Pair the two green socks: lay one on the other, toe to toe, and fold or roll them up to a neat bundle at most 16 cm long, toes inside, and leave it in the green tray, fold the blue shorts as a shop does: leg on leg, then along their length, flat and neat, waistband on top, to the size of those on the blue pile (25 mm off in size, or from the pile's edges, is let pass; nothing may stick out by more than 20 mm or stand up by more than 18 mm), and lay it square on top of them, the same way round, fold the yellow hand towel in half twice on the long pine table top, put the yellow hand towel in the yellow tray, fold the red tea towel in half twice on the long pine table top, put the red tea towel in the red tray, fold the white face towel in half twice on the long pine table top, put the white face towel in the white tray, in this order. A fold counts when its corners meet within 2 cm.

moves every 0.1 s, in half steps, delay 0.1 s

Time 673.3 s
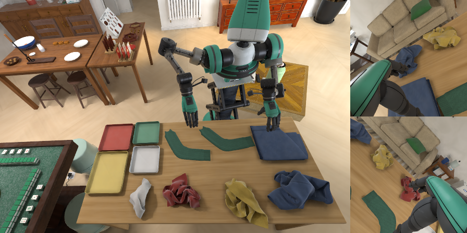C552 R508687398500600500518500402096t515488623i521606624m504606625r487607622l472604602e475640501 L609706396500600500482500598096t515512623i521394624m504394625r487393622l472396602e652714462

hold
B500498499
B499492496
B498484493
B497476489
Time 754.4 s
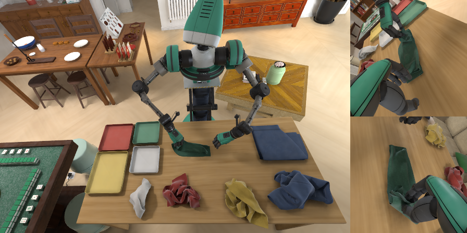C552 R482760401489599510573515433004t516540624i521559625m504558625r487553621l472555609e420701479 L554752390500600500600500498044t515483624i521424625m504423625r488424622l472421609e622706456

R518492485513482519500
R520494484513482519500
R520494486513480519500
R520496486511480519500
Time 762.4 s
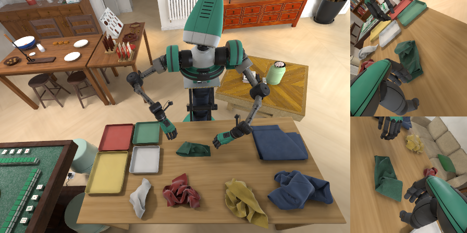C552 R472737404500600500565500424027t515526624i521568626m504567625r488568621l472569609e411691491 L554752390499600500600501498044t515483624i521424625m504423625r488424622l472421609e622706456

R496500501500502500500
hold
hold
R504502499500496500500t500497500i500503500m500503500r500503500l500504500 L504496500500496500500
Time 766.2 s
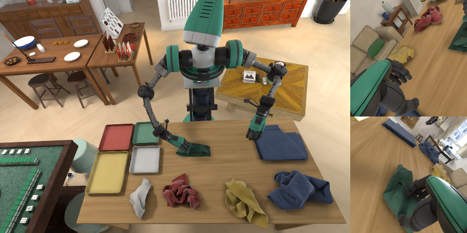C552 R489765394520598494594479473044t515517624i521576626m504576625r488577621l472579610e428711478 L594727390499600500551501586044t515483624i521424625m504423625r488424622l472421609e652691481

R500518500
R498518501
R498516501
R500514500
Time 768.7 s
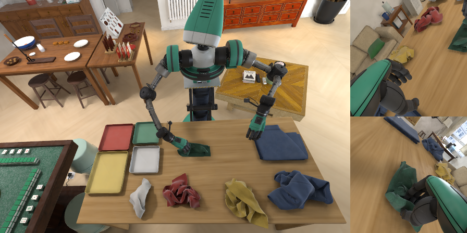C552 R492770393516599495595483473017t515531625i521562626m504562625r488561622l473563610e431713475 L594727391499600500551501586044t515483624i521424625m504423625r488424622l472421609e652691481

R499516503i500499499m500496500r500495500l500494500
R497516503501500504500m500496501r500495500l500494500
Rt501505500m500496500r500495500l500494500
Rt501505500m500498500r500494500l500494500
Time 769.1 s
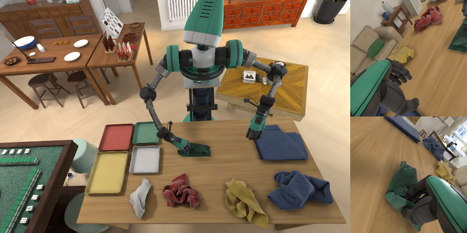C552 R492770393515599495595484473011t514533624i521560625m504558625r488556622l472556610e431713475 L594727391499600500551501586044t515483624i521424625m504423625r488424622l472421609e652691481

Rt501506500m500501500r500494500l500495499
Rt501507499r500494500
Rt501508499
Rt501506498i500499500m500499500r500505499l500504500
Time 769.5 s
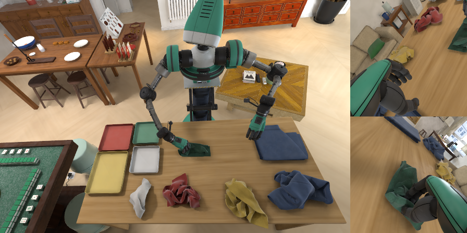C552 R492770393514599495595485473009t514536625i521560625m504558625r488549622l472549609e431713475 L594727391499600500551501586044t515483624i521424625m504423625r488424622l472421609e652691481

Rt502514495i500494498m500497499r500505499l500507500
R499514503503500503500t503522492i499490497m500494498
R501510502504500505500t503524490i499488496
R503504501503500507500t503522491m500494498
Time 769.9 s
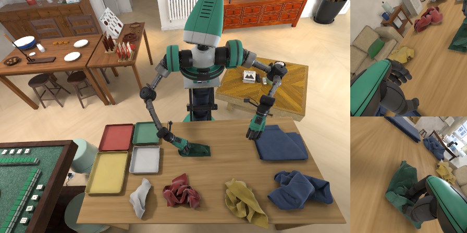C552 R492770393514599495595485473005t514539624i521560625m504558625r488553621l472554609e431713475 L594727391499600500551501586044t515483624i521424625m504423625r488424622l472421609e652691481

R507494502504498511500
R513484500506496515500
R516476498506494517500
R520470497505494519500
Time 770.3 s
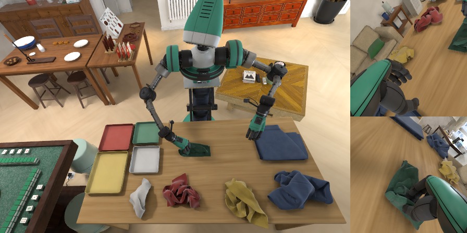C552 R493768393507600498596493474003t514540624i520559625m504558625r487553621l472556609e432711473 L594727390499600500551501586044t515483624i521424625m504423625r488424622l472421609e652691481

R523468498504492522500
R523470498504492522500e516476464
R525472497504492522500
R527476498504492522500
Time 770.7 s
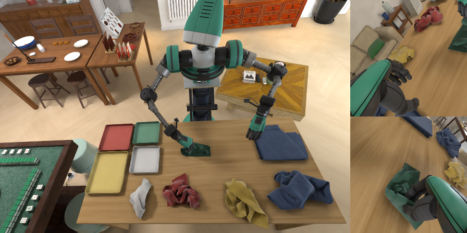C552 R497762393492600502598508479003t514540624i520558625m504558625r487553621l472556609e435707466 L594727390499600500551501586044t515483624i521424625m504423625r488424622l472421609e652691481

R532480499505490524500
R531482497503490525500
R533484498503490525500
R533486498502488523500
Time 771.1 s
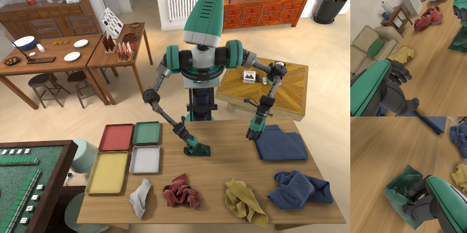C552 R502758392475597503596525486003t514540624i520558625m504558625r487553621l472556609e442704458 L594727390499600500551501586044t515483624i521424625m504423625r488424622l472421609e652691481

R532488499501488521500
R527492498502492516500
R518496497502496510500
R510498498500496506500
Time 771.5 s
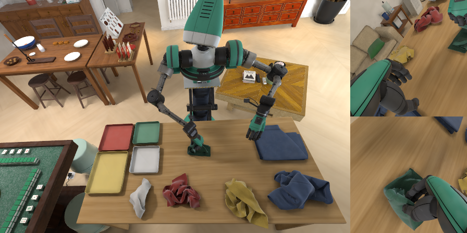C552 R508755392460592502592540494003t515540624i520558625m504558625r487553621l472556609e451701451 L594727390499600500551501586044t515483624i521424625m504423625r488424622l472421609e652691481

R504498500499498503500
hold
hold
hold
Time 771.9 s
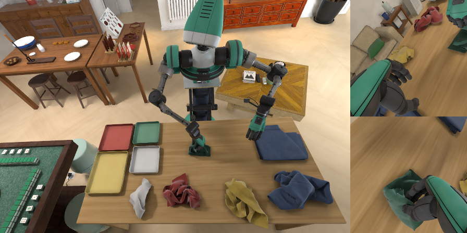C552 R510755392458591502591542495003t515540624i520558625m504558625r487553621l472556609e452701450 L594727390499600500551501586044t515483624i521424625m504423625r488424622l472421609e652691481

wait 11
R503500501501498502500
R506500500501496504500
R513500500500494506500
R519502499499492509500
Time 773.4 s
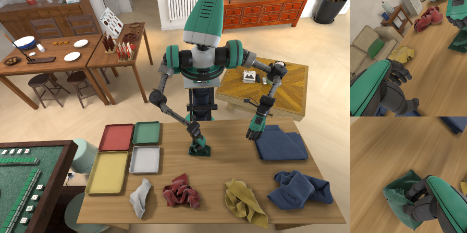C552 R510755392456590502590544497003t515540624i520558625m504558625r487553621l472556609e454700450 L594727390499600500551501586044t515483624i521424625m504423625r488424622l472421609e652691481

R527504503499488513500
R529506502499488515500
R530508501499488515500
R530510501499488515500
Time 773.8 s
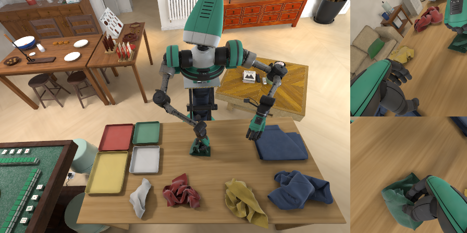C552 R516756392448585497585552504002t515540624i520558625m504558625r487553621l472556609e460699447 L594727390499600500551501586044t515483624i521424625m504423625r488424622l472421609e652691481

R529510502499488515500
R526510501497490514500
R524514502497492514500
R524516502499492513500
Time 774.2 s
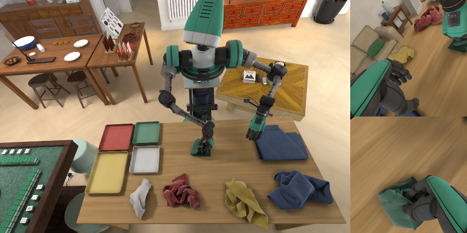C552 R521758392439579492578561510002t515541624i520558625m504557625r487553621l472556609e469698445 L594727390499600500551501586044t515483624i521424625m504423625r488424622l472421609e652691481

R522520502499492513500
R522522502496494512500
R518520502496494512500
R513516501497496510500
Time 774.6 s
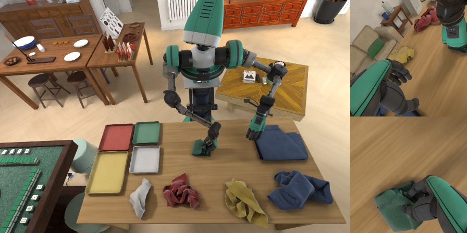C552 R526763392432573488571569512002t515541624i520558625m504557625r487553621l472556609e478699445 L594727390499600500551501586044t515483624i521424625m504423625r488424622l472421609e652691481

R509512501
R505510502499498503500
R503504501
hold
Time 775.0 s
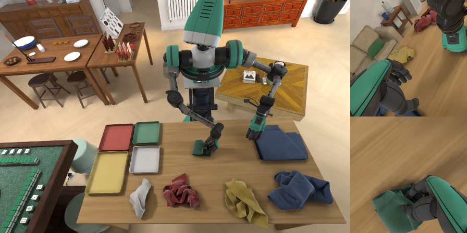C552 R527765392430570486568572513002t515541624i520558625m504557625r487553621l472556609e483699445 L594727390499600500551501586044t515483624i521424625m504423625r488424622l472421609e652691481

hold
R500500500
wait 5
Rt502517493i500493497m501496498r500502500l500501501
R503498501t501504497i500500499m500502499r500507500l500507501
R504498500t500490500i501507501m500508501r500512500l499510501
R504498500t500486501i500508501m500509501r500512500l501511500
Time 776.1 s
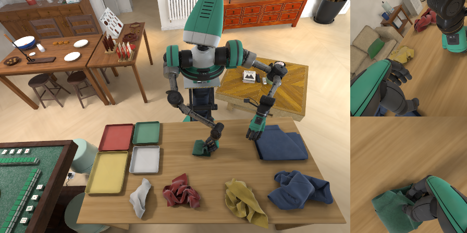C552 R528765392430570486568572513004t515540624i521560624m504559625r487557621l472559610e483699445 L594727390499600500551501586044t515483624i521424625m504423625r488424622l472421609e652691481

R504496500t500485501i500508501m500508501
Rt500491500i500504500m500504500r500504500l501505499
R503496501t500497500
R503498501
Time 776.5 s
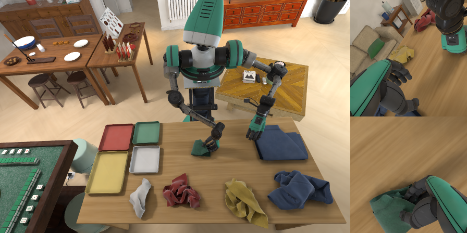C552 R528764392430570486568572513028t515525624i521568625m504568626r487567621l473569609e484699445 L594727390499600500551501586044t515483624i521424625m504423625r488424622l472421609e652691481

Rt500501500
hold
hold
R504496500
R509494501
